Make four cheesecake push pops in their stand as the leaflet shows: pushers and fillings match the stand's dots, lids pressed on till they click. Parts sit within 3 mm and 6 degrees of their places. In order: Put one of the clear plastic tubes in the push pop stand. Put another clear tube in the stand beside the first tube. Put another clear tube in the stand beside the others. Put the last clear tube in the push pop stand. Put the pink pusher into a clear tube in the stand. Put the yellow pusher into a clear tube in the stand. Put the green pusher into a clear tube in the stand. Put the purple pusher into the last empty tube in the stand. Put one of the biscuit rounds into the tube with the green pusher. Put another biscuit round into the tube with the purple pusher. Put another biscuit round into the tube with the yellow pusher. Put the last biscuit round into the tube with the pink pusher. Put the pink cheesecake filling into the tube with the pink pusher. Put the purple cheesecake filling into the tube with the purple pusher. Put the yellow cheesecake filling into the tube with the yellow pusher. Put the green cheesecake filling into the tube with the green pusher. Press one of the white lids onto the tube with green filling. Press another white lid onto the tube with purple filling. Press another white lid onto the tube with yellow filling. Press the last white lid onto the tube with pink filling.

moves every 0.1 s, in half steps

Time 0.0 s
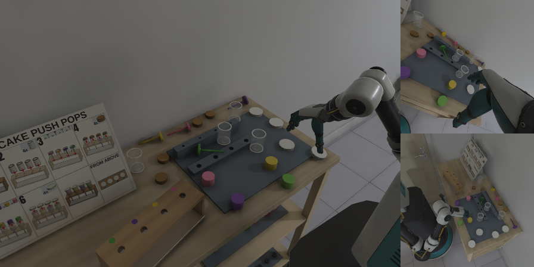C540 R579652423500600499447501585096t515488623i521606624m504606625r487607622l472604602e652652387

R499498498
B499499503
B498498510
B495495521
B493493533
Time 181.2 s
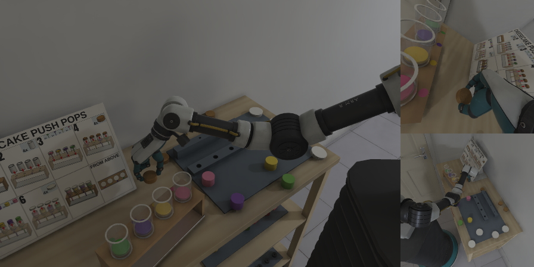C540 R463677407503600497411501455024t515519625i515572626m507545564r490542558l478542552e559633402

R476432410497488497500
R477432412498490499500
R479430413498492501500
R480426417498490501500
R483426414498490501500
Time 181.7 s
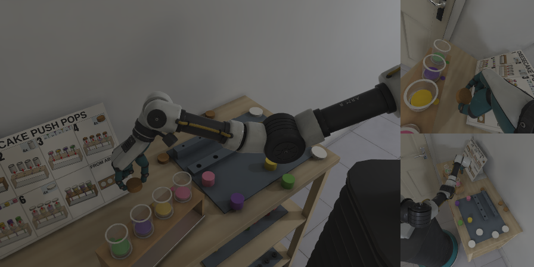C540 R456661386504600495415500447024t515519625i515572626m507545564r490542558l478542552e551624391

R485430408498490501500
R491440402499490502500
R496446399501488502500
R501458402503488503500
R505466408505488504500
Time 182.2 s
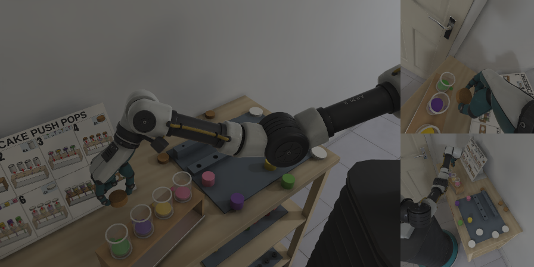C540 R453647363503600495420499439024t515519625i515572626m507545564r490542558l478542552e548614378

R508482419506488502500
R508494429506490502500
R508510448506492502500
R507522469
R508528488
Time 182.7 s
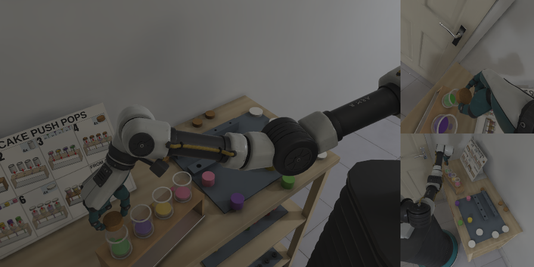C540 R454648348502600500425501434024t515519625i515572626m507545564r490542558l478542552e548611370

R505524495
R505514497
R503506497
R503502497
R501498496
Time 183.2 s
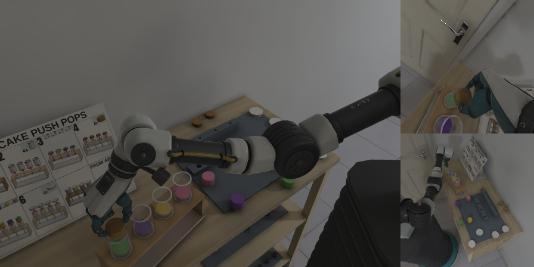C540 R455652348502600500425501434024t515519625i515572626m507545564r490542558l478542552e549613369

hold
hold
R502498499
hold
hold
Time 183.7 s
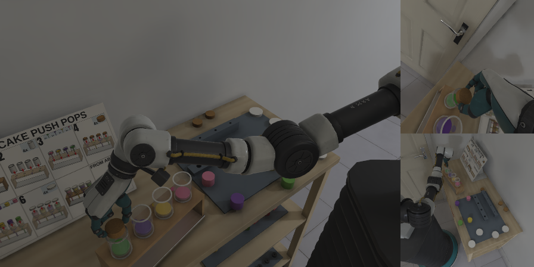C540 R455652348502600500425501434024t515519625i515572626m507545564r490542558l478542552e549612369

hold
R503498497
R505500495501500498500
R505502495
R505504497
R503506497
R503506497
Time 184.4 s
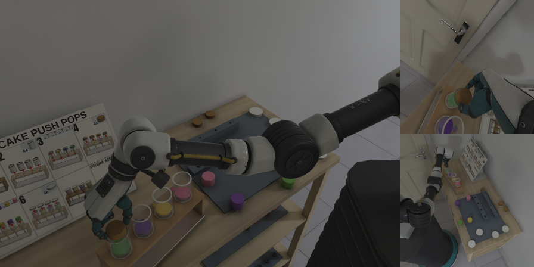C540 R455654347503600500425502434024t515519625i515572626m507545564r490542558l478542552e549612369

R502502499
R502500499
hold
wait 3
R503498497
hold
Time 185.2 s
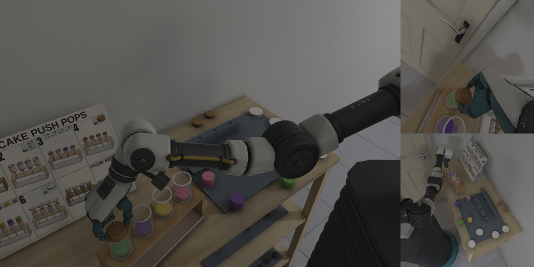C540 R455655347503600500425502434024t515519625i515572626m507545564r490542558l478542552e549613369

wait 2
Rt500506499i501494499
Rt500502500i500498500
Rt500499500i500501500
Rt500497500i500503500
Rt500495500i500505500
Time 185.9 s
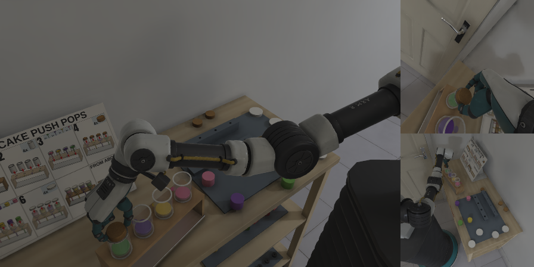C540 R455655347503600500425502434028t515517625i515574626m507545564r490542558l478542552e549613369

Rt500492500i500510500m500499504r500499503l500499502
Rt500496500i500507500m500500506r500498503l500498505
Rm500500506r500499506
Rm500500506l500500503
Ri500499500r500501503l500500502
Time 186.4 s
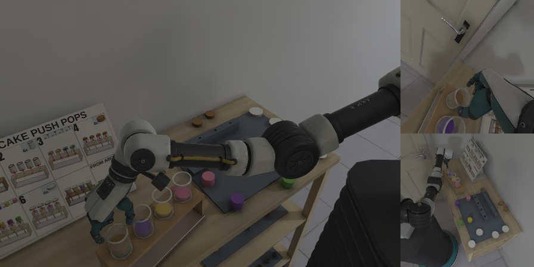C540 R455655347503600500425502434036t515512625i515582626m507544572r490540564l478540558e549613369

Rr500500502l501499502
hold
hold
R502488499t500499500i500502500
R502478501
R500468506501502498500
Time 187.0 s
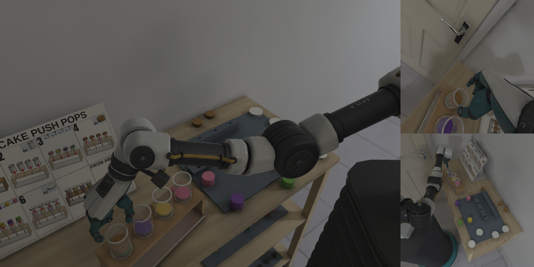C540 R455652348503600500425502434037t515511625i515583626m507544574r491540566l479539559e549612369

R500466515499506498500
R499474531499512496500
R497486547497518495500
R496504563498524493500
R498518574498530493500
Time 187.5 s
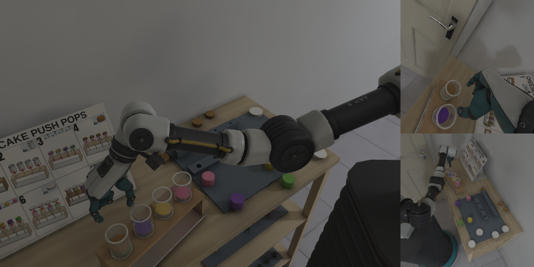C540 R454649356506600498418504443038t515511625i515583626m507544574r491540566l479539559e548612373

R501534584500534494500
R502540588500536494500
R503542590502538494500
R505540593504540495500
R507538591505540497500
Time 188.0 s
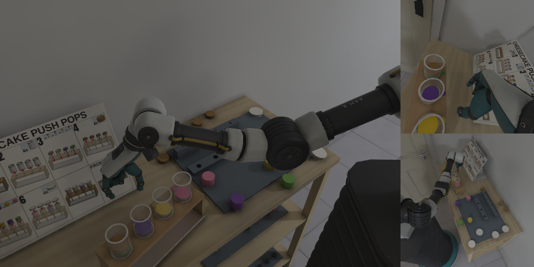C540 R454660380511599495404509474038t515511625i515583626m507544574r491540566l479539559e550620382

R511538593507542498500
R513538593508542500500
R517542594510540501500
R518542597510540503500
R520544599508540502500
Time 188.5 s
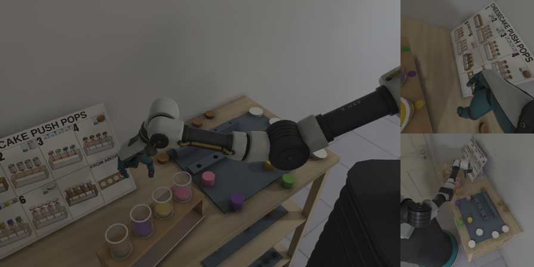C540 R457671404509600498401509509038t515511625i515583626m507544574r491540566l479539559e555629390

R520542599505542504500
R522542598505540504500
R524540598505540504500
R526536597505540504500
R528534598503540505500
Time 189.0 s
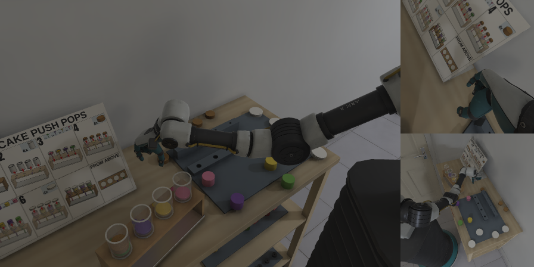C540 R463682429506600499410506542038t515511625i515583626m507544574r491540566l479539559e560634400

R528532593503538505500
R526532584503534505500
R523530573503530505500
R518534555503522505500
R514540539503516505500
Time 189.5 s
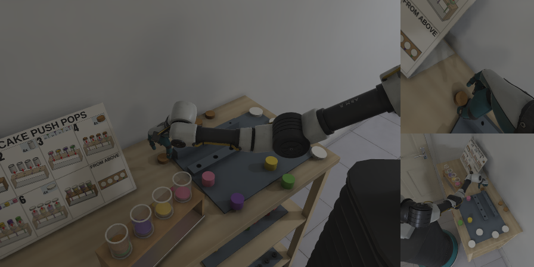C540 R468691448502600499423502563038t515511625i515583626m507544574r491540566l479539559e563636407

R509540519501510502500
R507534506
R502522499
R503514497
R502504499
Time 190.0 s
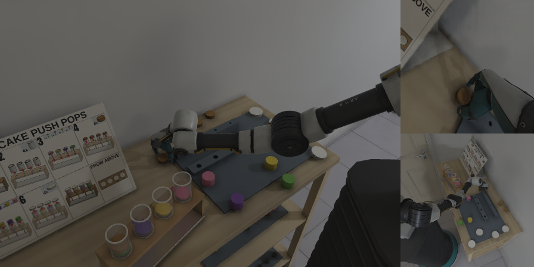C540 R468698450501600499425501566038t515511625i515583626m507544574r491540566l479539559e562635408

R505502497
hold
hold
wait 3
R501496496t500505500i500497500
R499494496
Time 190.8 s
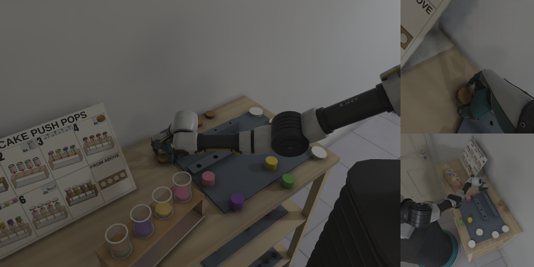C540 R469699450501600499425501566035t515513625i515582626m507544574r491540566l479539559e562635408

R499494496
Rt500504500i500495500
Ri500494500
Rt500504500i500493500
Rt500504500i500492500
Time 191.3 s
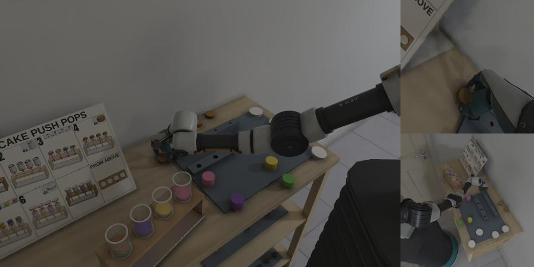C540 R468698449501600499425501566026t515519625i515574626m507544574r491540566l479539559e562635407

Rt500504500i500492500
Ri501495499
R503496497t501508499i502492498m500500498r499501498l500501498
Rt501509498i501492498m500500497r500500497l500500497
Rt501511498i501491498m500500497r500500497
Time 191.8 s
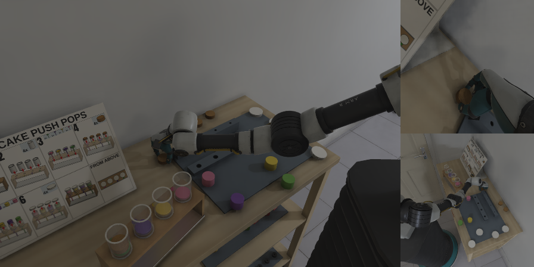C540 R468698449501600499425501566024t515519625i515572626m507544571r490540563l479539557e562635407

Rt500509498i500490498m500500497r500500497l501500498
Rm500500497r500500497l501501498
hold
Rt501509499m500500497r500501497l500500498
hold
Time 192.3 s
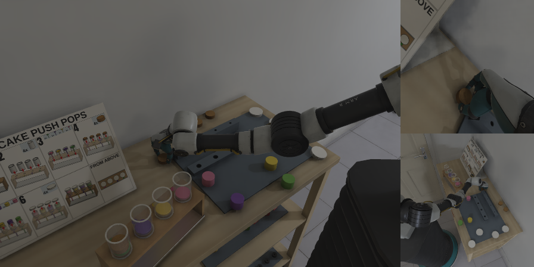C540 R468698449501600499425501566024t515519624i514571626m507544567r490541559l479540554e562635407

R502492499m500500497l500501498
R502486499
R502476499t500509499m500501499r499501499l500501499
R503468497
R501458490500498500500
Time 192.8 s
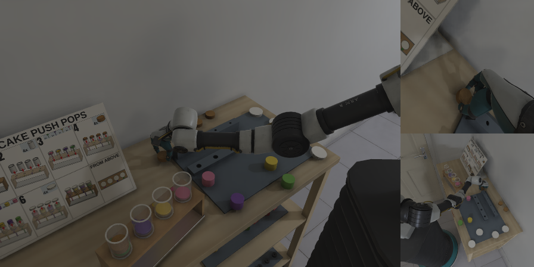C540 R468694449501600499425501566025t515519625i514571626m507545565r490542558l479541552e563636408

R499452483500496500500
R497446468499490498500
R493446450499486496500
R490444433498480493500
R489442420498474493500
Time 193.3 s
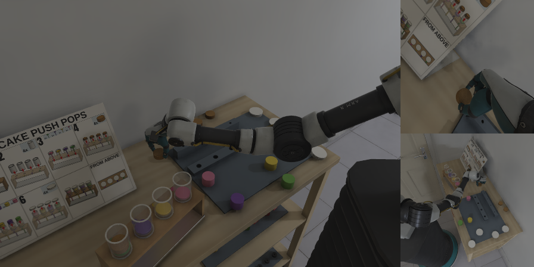C540 R466682439504600499418504557025t515519625i514571626m507545565r490542558l478541552e563637405

R490440412498470493500
R491438406498466493500
R492438404497464495500
R496440405497462497500
R499444408497462497500
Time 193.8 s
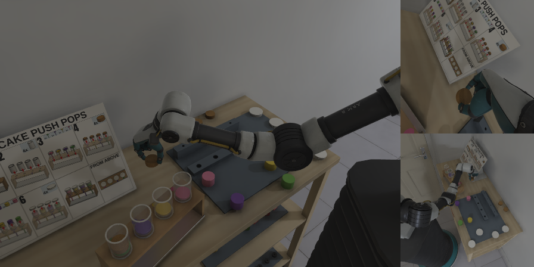C540 R464669416508600499405508530025t515519625i514571626m507545565r490542558l478541552e560635395

R499444410497460497500
R498444412498460499500
R500442413498458501500
R503444416499460502500t499509498i502491498
R507448419499460502500
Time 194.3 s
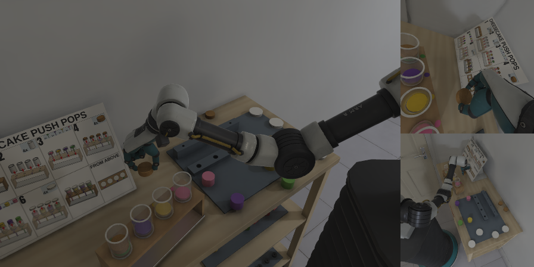C540 R463656395508600501400508497025t514519624i515571625m507545565r490542558l478541552e558632386

R507452417499460504500
R508454415497458503500
R510462415497460503500
R510466415497462503500
R510472422499466504500
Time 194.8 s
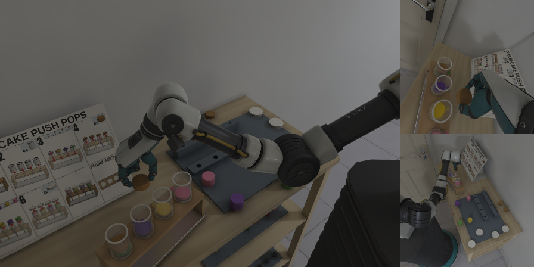C540 R465647375505600502407505464025t514519624i515571625m507545565r490542558l478541552e556629377

R510478430499470504500
R510488436497472503500
R510498444497476503500t502510499i501491499
R510510459497482503500
R507524477499490502500
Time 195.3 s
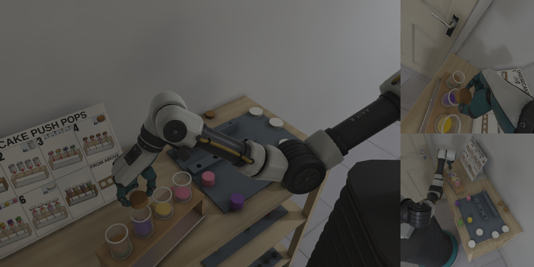C540 R466646362502600501416502446024t515519624i515572626m507545565r490542558l478541552e557627371

R503530488499494502500
R502524494
R501514496
R503506497
R503502497
